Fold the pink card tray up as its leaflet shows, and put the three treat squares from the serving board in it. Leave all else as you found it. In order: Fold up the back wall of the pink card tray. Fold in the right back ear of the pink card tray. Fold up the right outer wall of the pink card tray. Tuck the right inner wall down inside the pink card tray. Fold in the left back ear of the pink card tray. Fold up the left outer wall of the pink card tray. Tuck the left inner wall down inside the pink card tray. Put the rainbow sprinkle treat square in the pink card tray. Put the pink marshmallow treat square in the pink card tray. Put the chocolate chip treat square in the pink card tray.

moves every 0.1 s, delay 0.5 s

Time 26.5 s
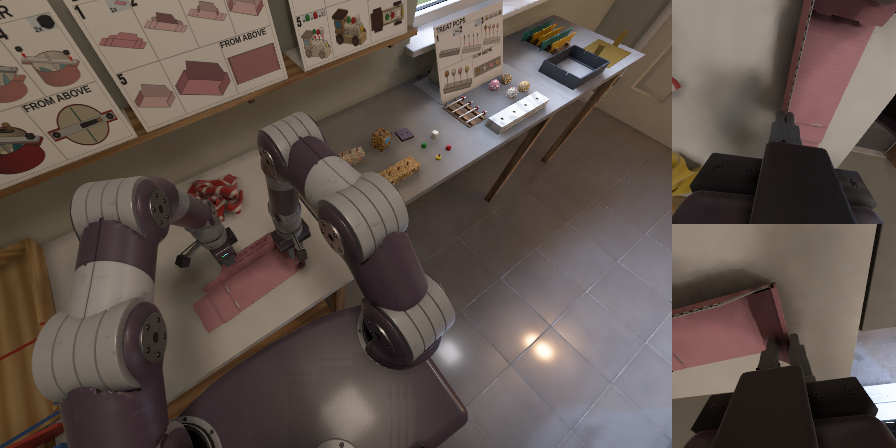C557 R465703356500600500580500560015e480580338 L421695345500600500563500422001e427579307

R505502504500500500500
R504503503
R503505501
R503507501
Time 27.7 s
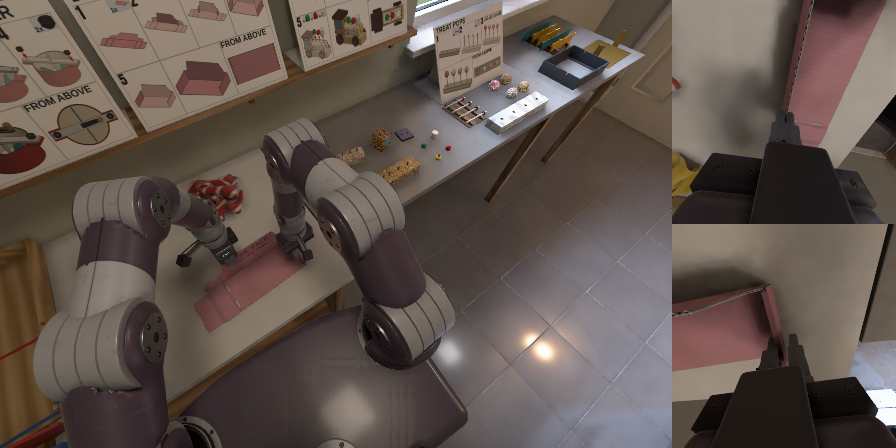C557 R467709358500600500578500563016e480585341 L421695346500600500563500422001e427580308

hold
hold
L500499499
hold
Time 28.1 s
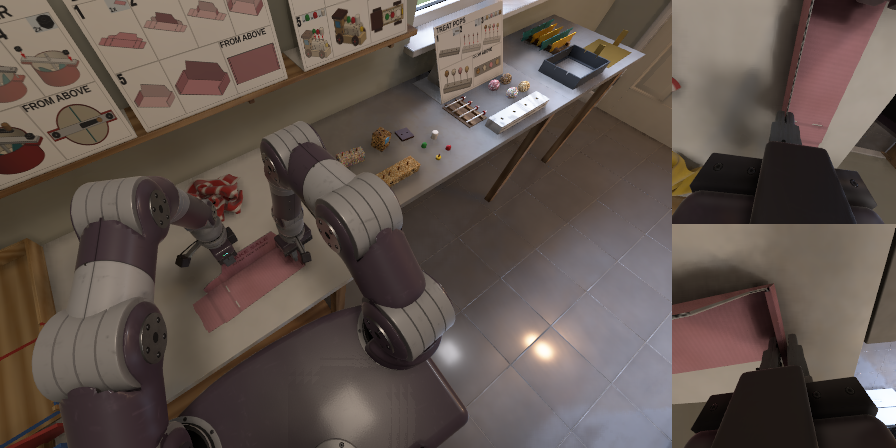C558 R466710357500600500578500563014e479586340 L421695345501600500563499422001e427579307

hold
hold
R500499499500500500493 L500499499500500500525
R500499500500499500500 L498500498500499500500
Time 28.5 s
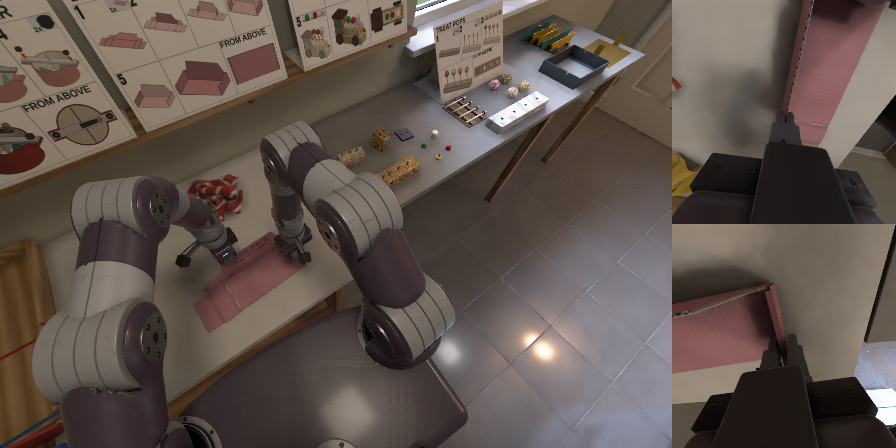C557 R466710357500600500578500563014e479586340 L421695345501600500563499422001e427579307

L488500489500494501500
R500499499 L478501480500489501500
R500499498500500500496 L474502479501484500500
L473505482500482500474
